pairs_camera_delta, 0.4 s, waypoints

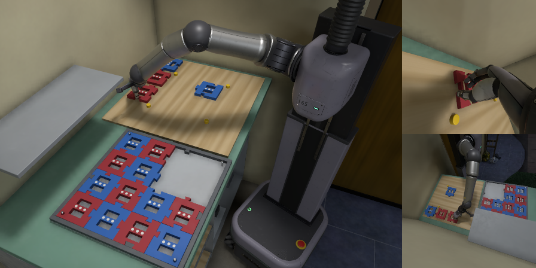R -269 -167 1302, 0 64 77, -39 -71 59, 21, tips 16 26 106, 17 61 105, 3 58 105, -8 34 54. Base. Camera 1655, 0 -73 -69

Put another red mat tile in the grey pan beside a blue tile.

position x=+9 y=-31 z=+36 rotation rx=+0.5 ry=+23.4 rz=+21.0 grip=+1 thumb thumb_x=+0 thumb_y=+0 thumb_z=+0 index index_x=+0 index_y=+0 index_z=+1 middle middle_x=+0 middle_y=+0 middle_z=+0 ring ring_x=+0 ring_y=+0 ring_z=-1 | base forward=+0 left=+0 turn_left=+0.0
